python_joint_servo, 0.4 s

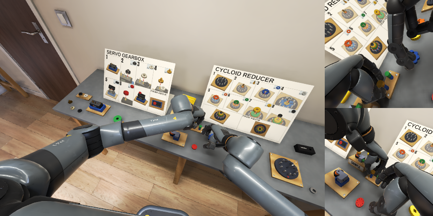R joints -6 50 -38 131 5 -55 68, 449 -139 93, 7 31 -95, 100 -5 6, 45, tips 16 16 123, 26 77 125, 6 77 125, -13 40 67. L joints 43 20 -64 86 33 -52 24, 558 -98 49, 0 0 -100, -67 74 0, 16, tips 17 -31 123, 25 -64 125, 6 -63 124, -13 -40 66. Torso joints 721. Base. Camera 126 11 671, 63 9 -77, 14 -99 0
right.servo_j([-0.112, 0.867, -0.664, 2.286, 0.086, -0.955, 1.195])
right.gripper.move(0.045)
right.move_thumb(0.016, 0.016, 0.123)
right.move_index(0.026, 0.077, 0.125)
right.move_middle(0.006, 0.077, 0.125)
right.move_ring(-0.013, 0.040, 0.067)
left.servo_j([0.749, 0.349, -1.120, 1.497, 0.573, -0.905, 0.418])
left.gripper.move(0.016)
left.move_thumb(0.017, -0.031, 0.123)
left.move_index(0.025, -0.064, 0.125)
left.move_middle(0.006, -0.063, 0.124)
left.move_ring(-0.013, -0.040, 0.066)
torso.move(0.721)
base.move(0.000, 0.000, 0.000)

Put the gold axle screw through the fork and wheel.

right.move_index(0.027, 0.077, 0.125)
right.move_middle(0.006, 0.078, 0.125)
right.move_ring(-0.013, 0.040, 0.066)
left.servo_j([0.752, 0.353, -1.115, 1.511, 0.577, -0.917, 0.420])
left.gripper.move(0.000)
left.move_thumb(0.019, -0.049, 0.117)
left.move_index(0.024, -0.053, 0.121)
left.move_middle(0.006, -0.053, 0.120)
left.move_ring(-0.013, -0.040, 0.063)
